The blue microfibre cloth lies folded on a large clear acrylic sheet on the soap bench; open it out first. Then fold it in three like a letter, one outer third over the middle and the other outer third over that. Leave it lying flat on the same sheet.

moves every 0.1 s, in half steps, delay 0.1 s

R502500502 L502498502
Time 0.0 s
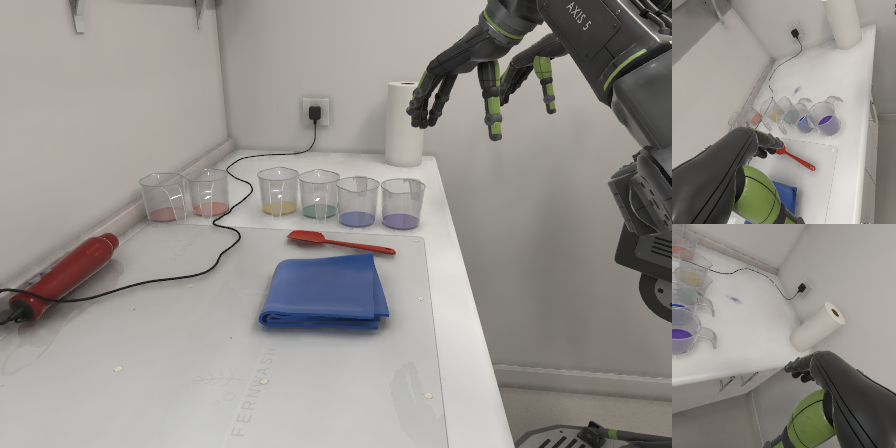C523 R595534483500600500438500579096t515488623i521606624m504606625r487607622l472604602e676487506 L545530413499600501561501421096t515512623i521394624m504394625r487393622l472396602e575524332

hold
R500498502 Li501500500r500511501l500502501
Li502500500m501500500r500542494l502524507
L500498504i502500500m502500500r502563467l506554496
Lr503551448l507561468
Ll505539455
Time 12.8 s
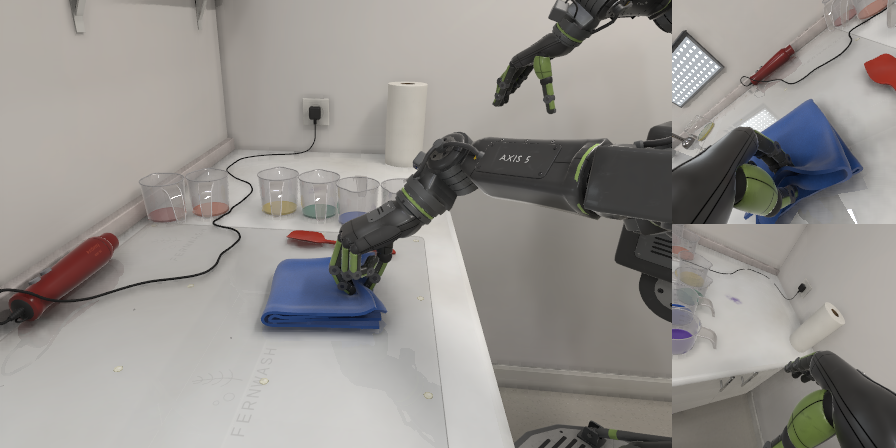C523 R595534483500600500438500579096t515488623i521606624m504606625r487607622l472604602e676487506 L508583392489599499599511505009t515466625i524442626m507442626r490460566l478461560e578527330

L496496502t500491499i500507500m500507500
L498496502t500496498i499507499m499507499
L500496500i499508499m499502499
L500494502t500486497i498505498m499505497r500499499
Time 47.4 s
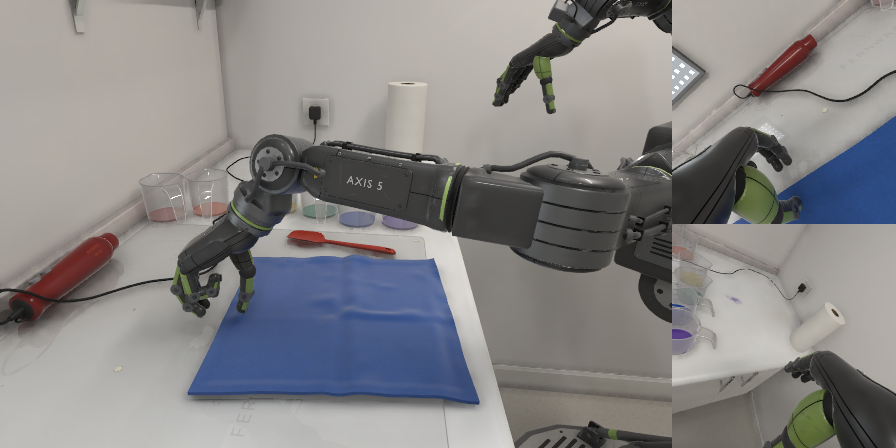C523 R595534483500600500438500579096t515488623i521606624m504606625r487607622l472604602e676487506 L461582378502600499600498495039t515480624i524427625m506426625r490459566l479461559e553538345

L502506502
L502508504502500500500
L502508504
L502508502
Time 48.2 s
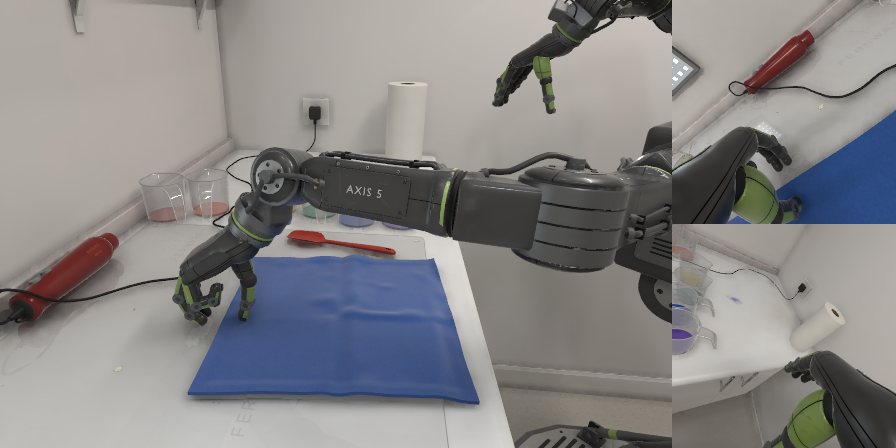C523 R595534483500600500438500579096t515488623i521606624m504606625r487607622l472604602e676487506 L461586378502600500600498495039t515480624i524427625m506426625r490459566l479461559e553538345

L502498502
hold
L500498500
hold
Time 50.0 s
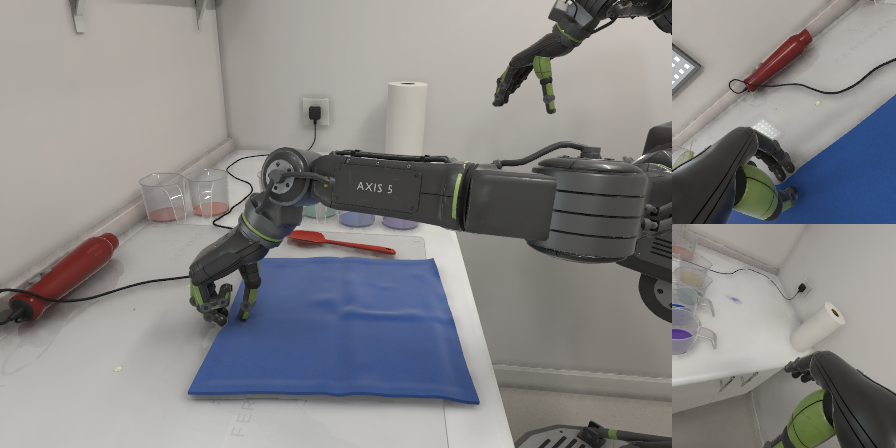C523 R595534483500600500438500579096t515488623i521606624m504606625r487607622l472604602e676487506 L464586378502600500600498495010t515466624i524440625m506443626r490459566l479461559e556535343

L508502501t500496500i500505500m500506499
L508502501t500496500i500505500m500506499
L508500501t500496500i500506500m500505500
Lt500496500i500506499m500506499
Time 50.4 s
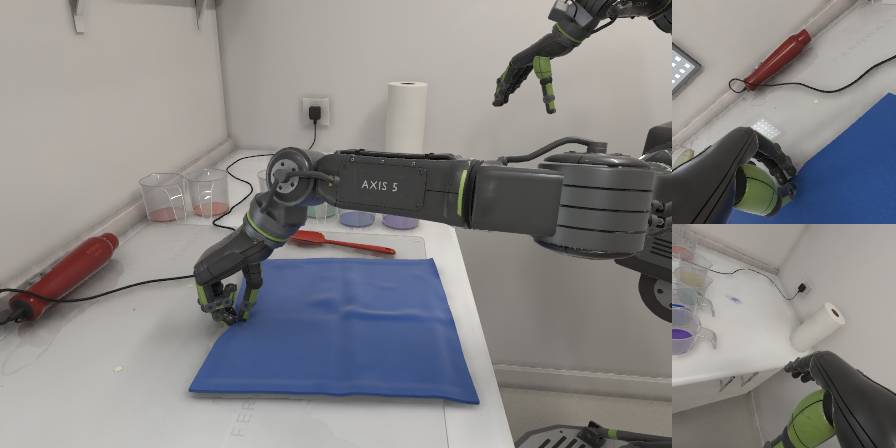C523 R595534483500600500438500579096t515488623i521606624m504606625r487607622l472604602e676487506 L465586378502600500600498495001t515463624i524445626m506448626r490459566l479461559e557533343

Lt500495500i500507499
Lt500493500i499506499m500505499
Lt501491497m499505497
L498498500t501484494i497507497m499510495r500500497l500500498
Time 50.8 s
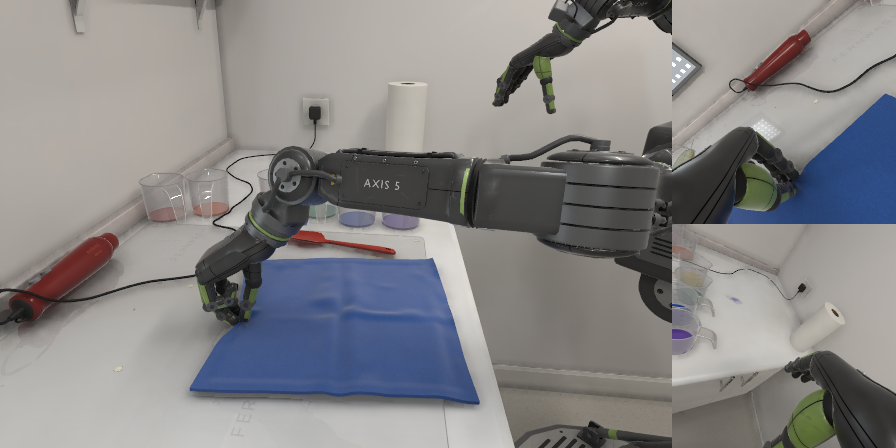C523 R595534483500600500438500579096t515488623i521606624m504606625r487607622l472604602e676487506 L466585378502600500600498495000t515462626i525449626m507449627r490459566l479461559e557533342

L492494501t502478491i497510496m498512493l501500497
L480490504
L472486505t502484494r500500497l501499497
L464484505m502506497
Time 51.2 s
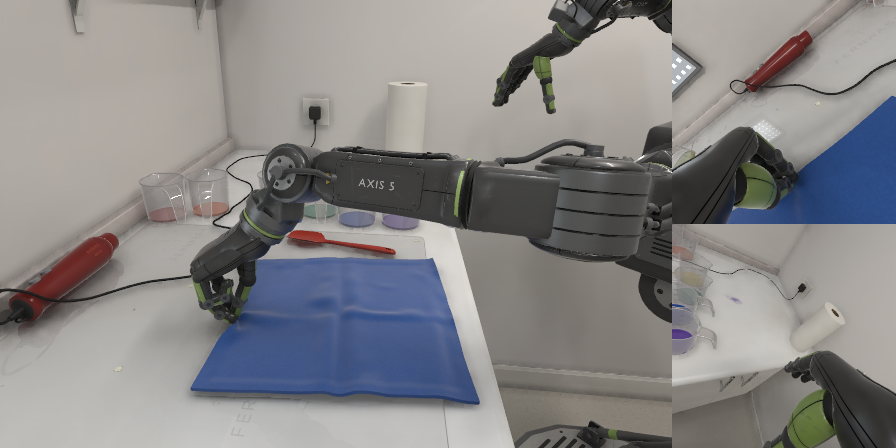C523 R595534483500600500438500579096t515488623i521606624m504606625r487607622l472604602e676487506 L463584378502600500600498495000t515454623i525452625m503455624r491459563l479461557e555535344

L464486505r499500497l500500498
L472492505r499500497l500500498
L482494502l500500498
Lr500499497l500499498
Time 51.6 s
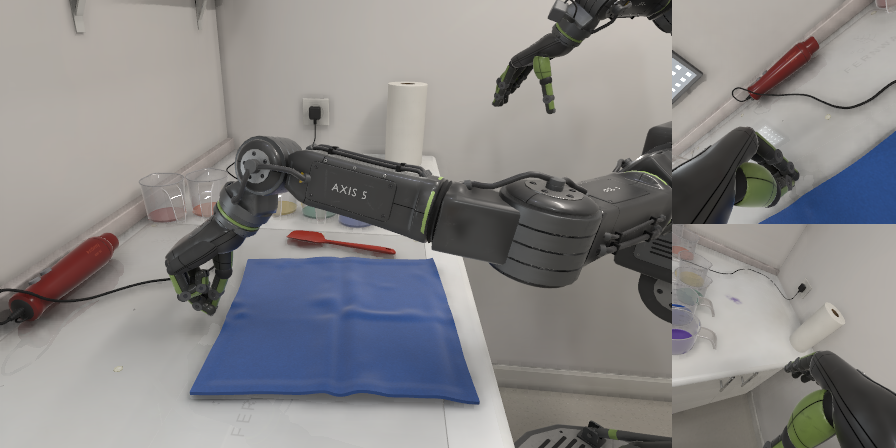C523 R595534483500600500438500579096t515488623i521606624m504606625r487607622l472604602e676487506 L456582379502600501600498495000t517454623i526450626m507455624r490459560l479460554e549544349

Lt498504501i498499500m500494501r500499500l500499500
Lr500500503l500500503
Lt498501500i498502499m500496501r500500505l501501504
Lt499499500m499498501r500500502l501501502
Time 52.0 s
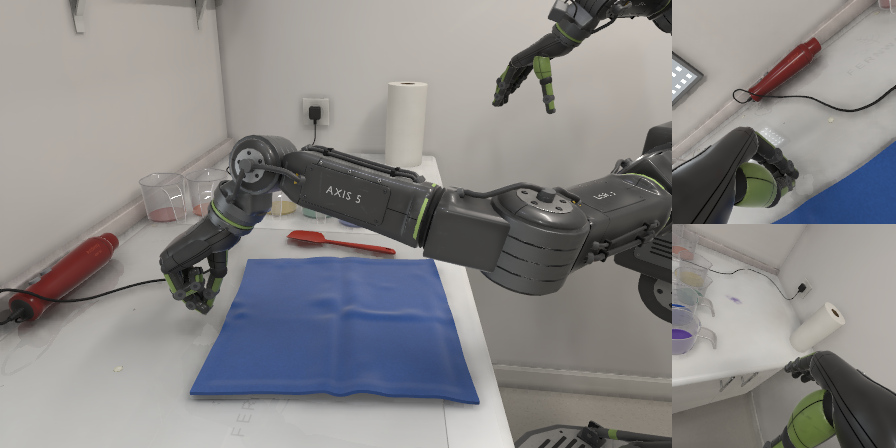C523 R595534483500600500438500579096t515488623i521606624m504606625r487607622l472604602e676487506 L455582379502600500600498495000t517454623i525448626m506453624r490459560l478460555e548546350

Lt499501500i499503499m499498501r500500501
Lm499497501
hold
Lt500501499
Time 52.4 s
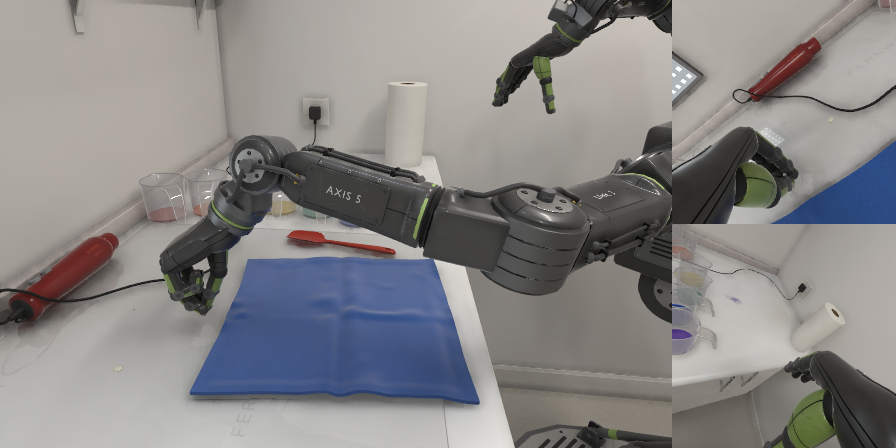C523 R595534483500600500438501579096t515488623i521606624m504606625r487607622l472604602e676487506 L455582379502600500600498495000t516454623i525448626m505453624r490459562l479461556e548546350

Lr500500499
L504498502t500504500i500500499m499495502
L508498501t500514502i502491501m499486503r500500502l500500501
L512498501t500525502i501480501m499476504r500500503l500500502
L514498501t500525501i500478501m501477501r500499503l500501503
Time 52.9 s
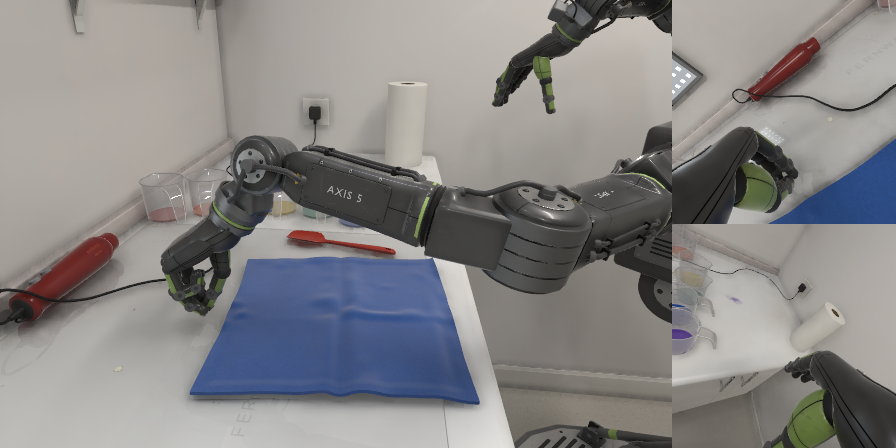C523 R595534483500600500438501579096t515488623i521606624m504606625r487607622l472604602e676487506 L456582379502600500600498495003t516461623i526443626m504444626r490459562l479461556e549544349

L514498501500502502500i499486499m501485499r500500502l500500502
L512498501i498494499m501493499r500500502l500500502
L512498501500500500500t500502500m501498499
L512498503r500501501
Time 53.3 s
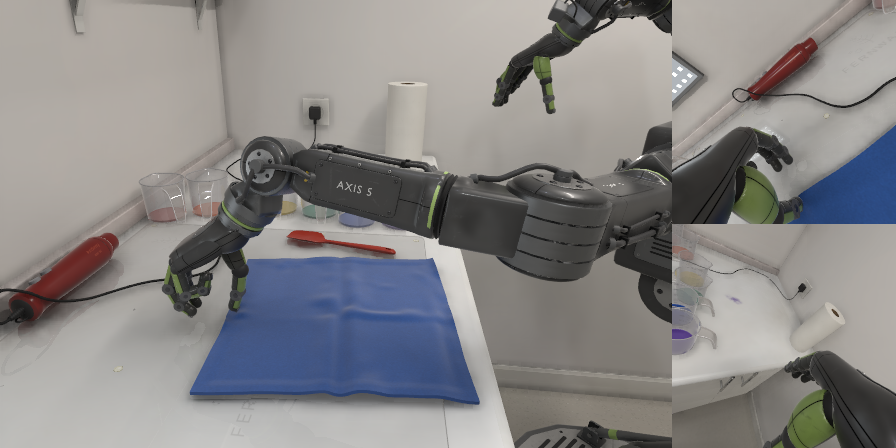C523 R595534483500600500438501579096t515488623i521606624m504606625r487607622l472604602e676487506 L458582379501600500600499495042t516482623i524425626m505425626r490459565l478461559e552540347

L512498503
L512498501t499499501m501501500
L514498501
L514498501
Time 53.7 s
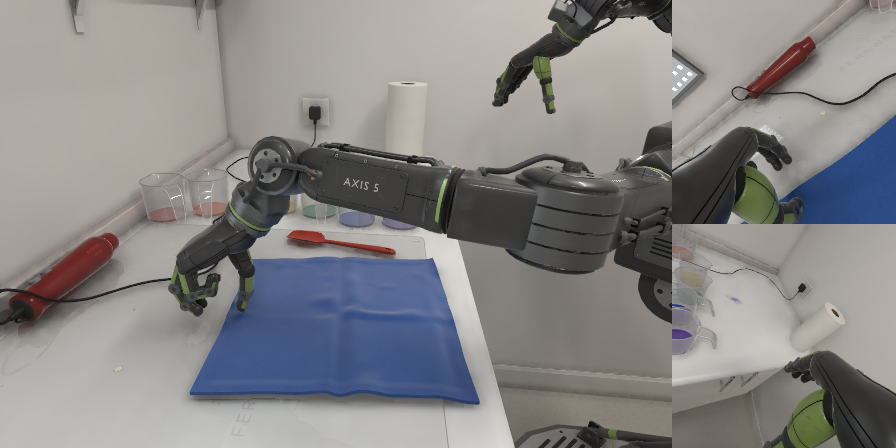C523 R595534483500600500438501579096t515488623i521606624m504606625r487607622l472604602e676487506 L460583379501600500600499495042t515482624i524425626m506425625r490460566l478461560e553537345

L512498503
L512498503498500502500
L510498501
L506498501500500500500
